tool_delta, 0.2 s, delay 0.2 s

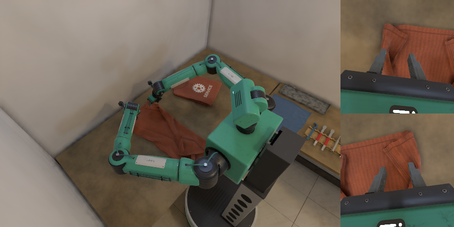R -168 1151 1022, -32 93 20, 65 6 75, 46. L -308 1153 875, -22 93 30, 71 -6 70, 46. Base. Camera 1242, -3 78 62, 100 3 0

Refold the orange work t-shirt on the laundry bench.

R501505499500500500503 L504503506501498502503
